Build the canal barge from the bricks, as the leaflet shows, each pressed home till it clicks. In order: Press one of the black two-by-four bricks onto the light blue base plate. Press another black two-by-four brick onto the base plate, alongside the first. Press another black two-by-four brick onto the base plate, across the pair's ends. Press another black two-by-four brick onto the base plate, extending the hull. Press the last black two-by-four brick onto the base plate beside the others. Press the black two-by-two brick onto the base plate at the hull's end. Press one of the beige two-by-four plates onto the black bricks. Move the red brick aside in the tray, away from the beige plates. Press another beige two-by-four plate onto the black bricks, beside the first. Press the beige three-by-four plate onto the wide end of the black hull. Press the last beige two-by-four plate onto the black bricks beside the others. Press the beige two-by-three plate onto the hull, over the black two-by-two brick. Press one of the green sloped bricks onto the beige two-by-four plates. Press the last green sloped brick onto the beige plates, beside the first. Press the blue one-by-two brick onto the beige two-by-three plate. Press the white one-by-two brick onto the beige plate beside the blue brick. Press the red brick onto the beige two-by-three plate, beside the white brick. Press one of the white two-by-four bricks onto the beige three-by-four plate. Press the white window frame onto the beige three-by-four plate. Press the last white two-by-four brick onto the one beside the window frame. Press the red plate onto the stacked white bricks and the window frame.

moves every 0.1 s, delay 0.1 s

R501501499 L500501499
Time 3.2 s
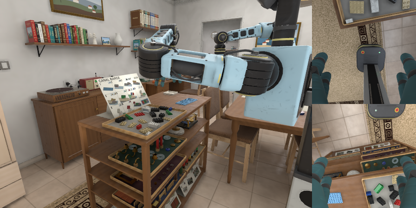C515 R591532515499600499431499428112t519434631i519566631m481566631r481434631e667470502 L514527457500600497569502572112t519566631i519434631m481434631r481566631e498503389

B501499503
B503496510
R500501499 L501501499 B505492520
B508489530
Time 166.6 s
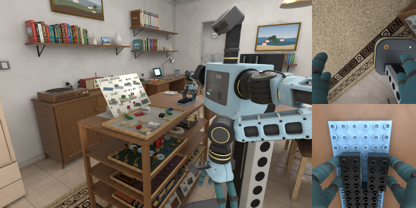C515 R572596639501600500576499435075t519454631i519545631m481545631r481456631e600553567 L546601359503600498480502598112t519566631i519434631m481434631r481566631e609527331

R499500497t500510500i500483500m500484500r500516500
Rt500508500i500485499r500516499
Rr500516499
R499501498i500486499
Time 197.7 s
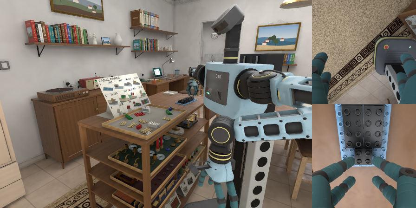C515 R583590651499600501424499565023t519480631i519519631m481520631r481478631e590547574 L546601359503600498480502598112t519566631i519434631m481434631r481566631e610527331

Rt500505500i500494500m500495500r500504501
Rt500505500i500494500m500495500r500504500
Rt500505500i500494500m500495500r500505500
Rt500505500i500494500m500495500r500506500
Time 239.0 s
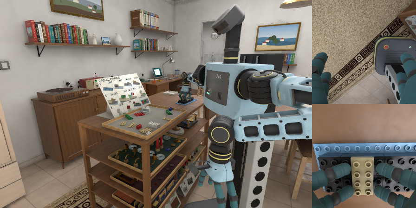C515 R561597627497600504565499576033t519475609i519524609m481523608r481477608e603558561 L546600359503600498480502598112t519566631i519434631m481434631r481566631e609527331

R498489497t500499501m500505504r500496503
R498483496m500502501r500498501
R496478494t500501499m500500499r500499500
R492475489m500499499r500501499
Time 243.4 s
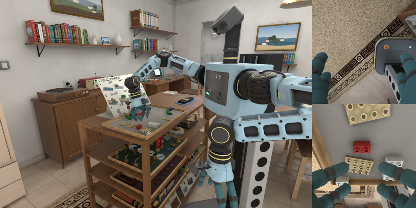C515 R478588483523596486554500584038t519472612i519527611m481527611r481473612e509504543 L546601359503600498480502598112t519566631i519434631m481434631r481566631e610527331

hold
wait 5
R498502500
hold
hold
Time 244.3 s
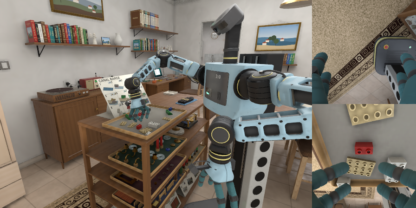C515 R478589482522596486554500584038t519472612i519527611m481527611r481472612e508505542 L546601359503600498480502598112t519566631i519434631m481434631r481566631e610527331

R499502499
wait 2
R498502498
R497503498
R497507498
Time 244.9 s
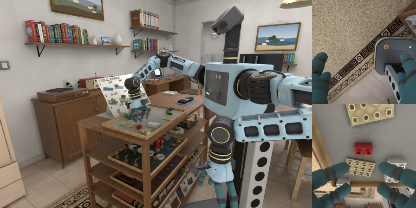C515 R478589483522596486554500584038t519472612i519527611m481527611r481473612e508505542 L546601359503600498480502598112t519566631i519434631m481434631r481566631e610527331

R498510498
R499513499501499500500
R499514499
R499515499
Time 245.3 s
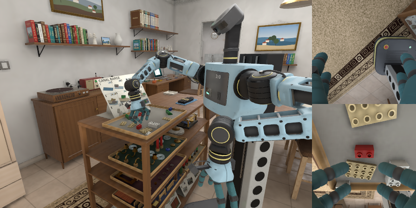C515 R478592482522597486553500585038t519472612i519527611m481527611r481472612e508506541 L546601359503600498480502598112t519566631i519434631m481434631r481566631e610527331

R498515499
R498515499
R499515500
R499515499
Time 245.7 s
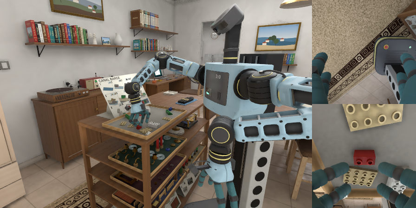C515 R477596482522597487553499585038t519472612i519527611m481527611r481473612e507507540 L546601359503600498480502598112t519566631i519434631m481434631r481566631e610527331

R499514499
R499511499
R499509499
hold
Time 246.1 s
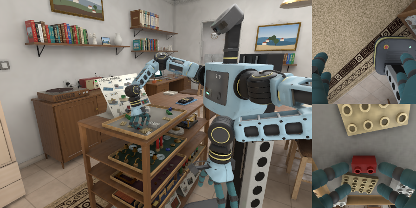C515 R478600482522597487553499585038t519472612i519527611m481527611r481473612e506509540 L546601359503600498480502598112t519566631i519434631m481434631r481566631e610527331

hold
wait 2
Rt500508497i500497498m500497498r500508497
hold
Rt500502498i500497498r500504498
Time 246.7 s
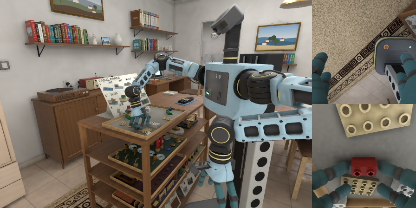C515 R478601482522597487553500585034t519476611i519526611m481526611r481476611e505509539 L546601359503600498480502598112t519566631i519434631m481434631r481566631e610527331

Rt500502499i500497499m500497499r500503499
Rt500501500i500501500m500496499
Rt500501500m500496500
Rt500501499i500497499m500498499r500502499
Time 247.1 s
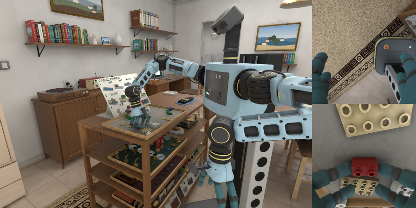C515 R478601482522597487553500585029t519479609i519524610m481523609r481479609e505509539 L546601359503600498480502598112t519566631i519434631m481434631r481566631e610527331

Rt500503498i500492496m500496497r500505497
Rt500505496i500490495m500493495r500508495
Rt500505497
Rt500506498m500495498r500505498
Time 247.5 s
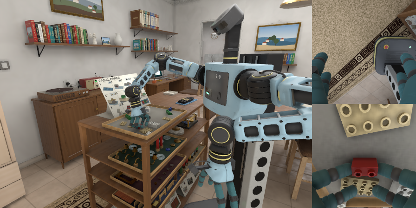C515 R478601482522597487553500585027t519479608i519523609m481519607r481484607e505509539 L546601359503600498480502598112t519566631i519434631m481434631r481566631e610527331

Rt500505498i500493497m500499500r500502500
Ri500494497m500501501r500500501
Rt500503499i500495498m500503502r500497502
R499499499t500502499i500496498m500503502
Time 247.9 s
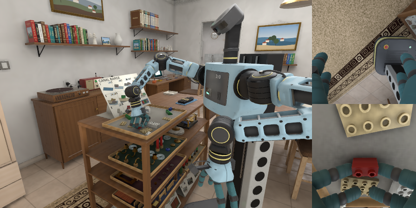C515 R478601482522597487553500585027t519480608i519523609m481515605r481488605e505509539 L546601359503600498480502598112t519566631i519434631m481434631r481566631e610527331

R499496500t500502500i500497499m500503502r500496502
R499492502
R500490506m500502501
R502488511t500502499
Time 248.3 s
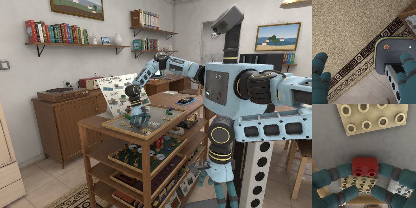C515 R478599483522597487553500585028t519480609i519523609m481518607r481484607e506509540 L546601359503600498480502598112t519566631i519434631m481434631r481566631e610527331

R503487517500498500500
R504487522501496500500
R505490526501493500500
R506493528501490499500
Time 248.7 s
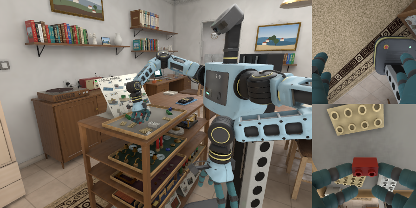C515 R479595489522597487551500586028t519480609i519524609m481519608r481484608e509507545 L546601359503600498480502598112t519566631i519434631m481434631r481566631e610527331

R507495529500488499500m500499500r500501500e520495525
R507497529500487499500
R507499529500487499500
R506500529501487499500
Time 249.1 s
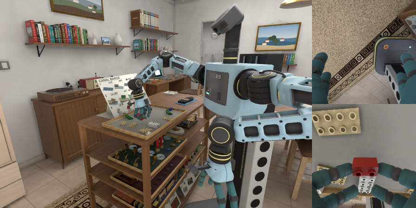C515 R481593498524597490540500592028t519480609i519524609m481518608r481484607e514505551 L546601359503600498480502598112t519566631i519434631m481434631r481566631e610527331

R506501530501487500500
R506503530501487500500m500501500r500499500
R507505529501488500500
R507508528501490499500i500497499
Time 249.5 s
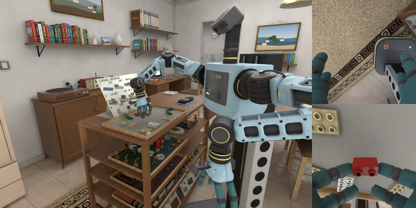C515 R484593508525597493527500596028t519480609i519524609m481518608r481484607e518506556 L546601359503600498480502598112t519566631i519434631m481434631r481566631e610527331

R506512525501492499500
R505517521
R503519515501497500500i500496498
R501519509t500503498m500499500r500501500
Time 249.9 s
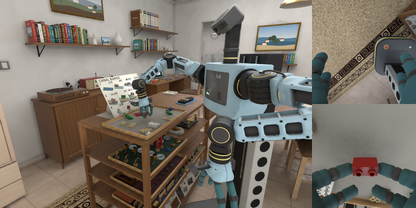C515 R486596516526597495519500598028t519480609i519524609m481519608r481484608e522508561 L546601359503600498480502598112t519566631i519434631m481434631r481566631e610527331

R500516504
R499513501
R498509500500500500500t500502499
hold
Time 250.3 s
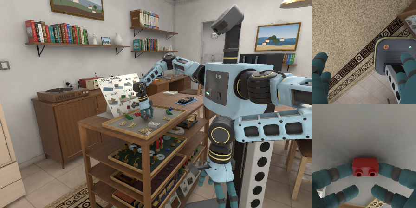C515 R487601518526597496518499598027t519480609i519524609m481518608r481484607e521510561 L546601359503600498480502598112t519566631i519434631m481434631r481566631e610527331

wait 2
Rt500502499i500498499
Rt500501500i500499500
Rt500499500i500501500m500501500r500499500
Rt500497500i500502501m500504500r500496500
Rt500495500i500503502m500505500r500494500
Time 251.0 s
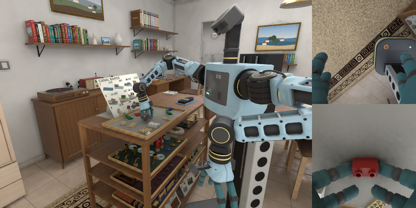C515 R487601518525597496518499598029t519479609i519524609m481518608r481484607e521510561 L546601359503600498480502598112t519566631i519434631m481434631r481566631e610527331

Rt500493503i500506505m500507503r500490503
Rt500495503i500504503m500506504r500492504
Rt500498502r500494503
Ri500503502r500497502
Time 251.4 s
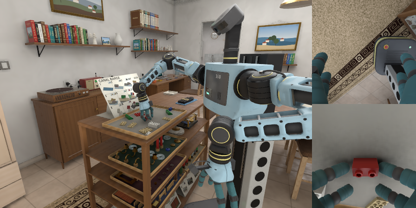C515 R486601518525597496518499598038t519473611i519527611m481525610r481475610e521510561 L546601359503600498480502598112t519566631i519434631m481434631r481566631e610527331

Ri500503502
Rm500501500
R499502499
R499501499i500504502
Ri500504503
R500500499
R500497499
R500493499
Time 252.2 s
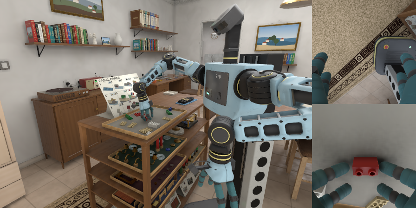C515 R487601518525597496518499598040t519473611i519529613m481527611r481473611e521510561 L546601359503600498480502598112t519566631i519434631m481434631r481566631e610527331

R499488499
R498484499i500498498
R498487499i500497497
R498492499501501500500
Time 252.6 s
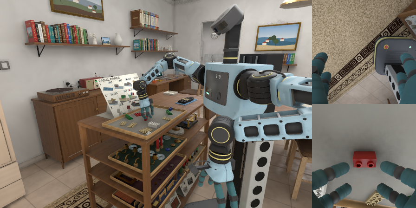C515 R487596518525597496518499598040t519473611i519529613m481527611r481473611e523509563 L546601359503600498480502598112t519566631i519434631m481434631r481566631e610527331

R498496498501503500500
R498496498501506499500
R497496497501508499500
R496496496501510499500e509504509
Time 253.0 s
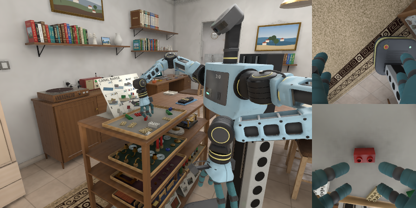C515 R487595518525597496522499598038t519473611i519527612m481527611r481473611e524508563 L546601359503600498480502598112t519566631i519434631m481434631r481566631e610527331

R494496495502512499500
R492496493502515499500
R490496492503517500500
R489497491503519500500
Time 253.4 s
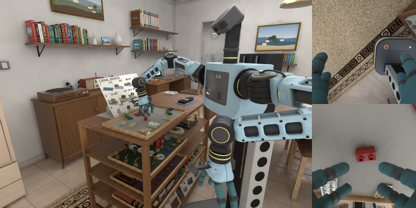C515 R485593517526596494535497594038t519473611i519527612m481527611r481473611e523508562 L546601359503600498480502598112t519566631i519434631m481434631r481566631e610527331

R488497490504521500500
R487498490504522500500t500501500i500499500m500499500
R487499489504523500500i500499499r500500499
R487500489504523500500i500499500r500500499
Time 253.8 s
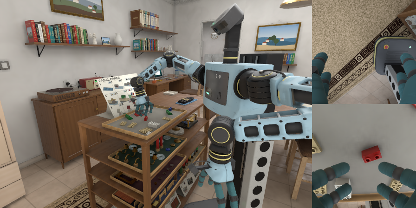C515 R482592514524597492555493584038t519473611i519527612m481527611r481473611e521506560 L546601359503600498480502598112t519566631i519434631m481434631r481566631e610527331

R487500489504523500500t500502499i500497499m500497499r500503499
R487501488504522501500t500501499i500499499m500499499r500501499
R487501488504522501500t500501499i500497499m500498499r500503499
R487501488504522501500t500500499i500500499m500500499r500500499
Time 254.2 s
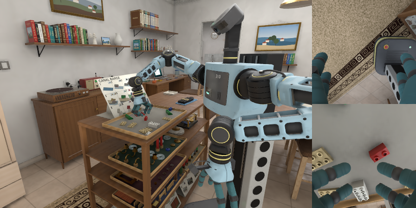C515 R478592511522597491573490567034t519475611i519525611m481525611r481475610e519504557 L546601359503600498480502598112t519566631i519434631m481434631r481566631e610527331

R487501489504523502500t500501499i500498499m500498499r500502499
R487502489504523502500t500499500i500501500m500501500r500499500e502498500
R487502489504523502500i500501500m500501500
R487502489504522502500t500499500
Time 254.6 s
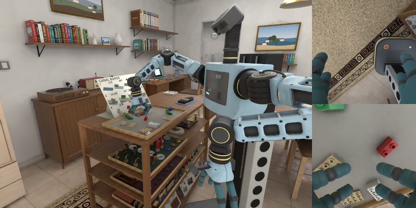C515 R474592507518598490588489547033t519475610i519524610m481525610r481476610e517502553 L546601359503600498480502598112t519566631i519434631m481434631r481566631e610527331

R486502488504522502500
R487503488504522502500
R487503488505522503500
R488502489505522503500
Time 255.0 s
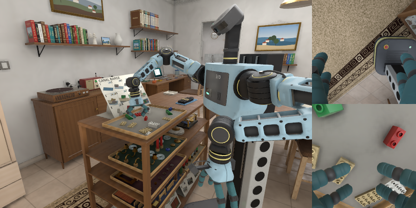C515 R470592504513599491596489524035t519474610i519525610m481525610r481475610e515501549 L546601359503600498480502598112t519566631i519434631m481434631r481566631e610527331

R488501489505522503500
R488501489505522503500
R488502489505522503500e499496496
R488502489505521503500e499500500
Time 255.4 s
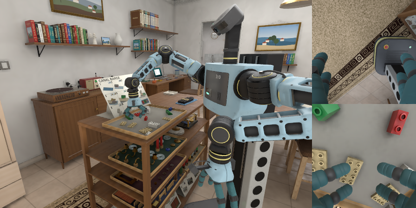C515 R467592501508599493600492500035t519474610i519525610m481525610r481475610e513499544 L546601359503600498480502598112t519566631i519434631m481434631r481566631e610527331

R488502490504520503500e500504504
R489502491504518504500e500504505
R491502492503515503500
R492502492503513503500
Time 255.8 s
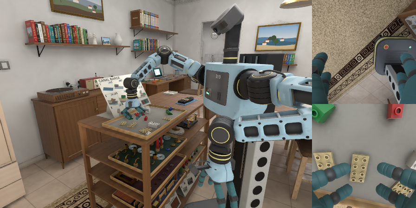C515 R464593499504600497597495478035t519474610i519525610m481525610r481475610e511500542 L546601359503600498480502598112t519566631i519434631m481434631r481566631e610527331

R493503493503511502500e502499502
R494502494502509502500
R496502496502506501500e503503508
R497501497501504501500
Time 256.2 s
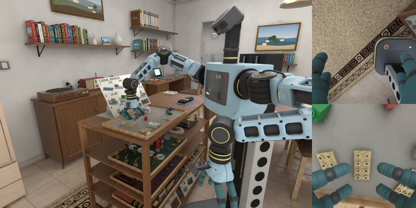C515 R462593497501600499594499467035t519474610i519525610m481525610r481475610e509500539 L546601359503600498480502598112t519566631i519434631m481434631r481566631e610527331

hold
hold
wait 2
R497503499
R497504500
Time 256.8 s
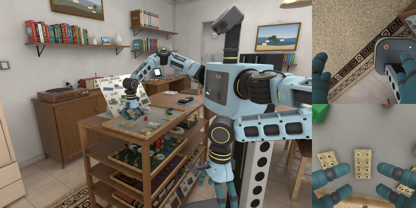C515 R462593497501600500593499464035t519474610i519525610m481525610r481475610e509501540 L546601359503600498480502598112t519566631i519434631m481434631r481566631e610527331

R497508500
R497511500
R497514499
R498515499500501500500
